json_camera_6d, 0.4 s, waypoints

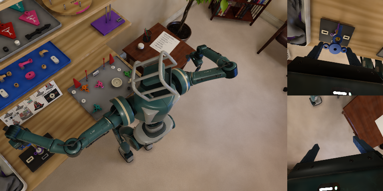R 384 -234 1691, -15 45 88, -39 -84 37, 110. L -679 277 1239, -15 45 88, 65 -63 43, 74. Base. Camera 1553, 15 -45 -88
{"right": {"position": [0.384, -0.234, 1.691], "rotation": [-0.908, 0.291, -0.300, -0.391, -0.844, 0.366], "gripper": 0.110}, "left": {"position": [-0.679, 0.277, 1.239], "rotation": [-0.746, -0.635, 0.201, 0.650, -0.626, 0.432], "gripper": 0.074}, "base": [0.000, 0.000, 0.000]}

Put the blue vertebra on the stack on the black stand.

{"right": {"position": [0.384, -0.234, 1.691], "rotation": [-0.908, 0.291, -0.300, -0.391, -0.844, 0.366], "gripper": 0.110}, "left": {"position": [-0.671, 0.280, 1.241], "rotation": [-0.745, -0.636, 0.201, 0.650, -0.626, 0.431], "gripper": 0.065}, "base": [0.000, 0.000, 0.000]}
